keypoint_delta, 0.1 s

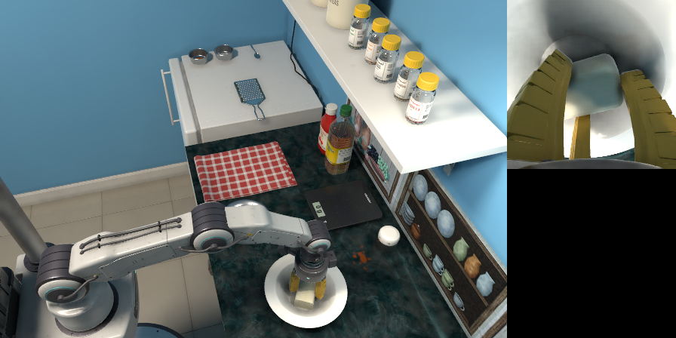R 135 1101 576, 0 100 0, 29 0 96, 59. Camera 1133, -1 73 68, 100 2 0

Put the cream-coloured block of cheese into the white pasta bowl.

R501501499494500485504500515
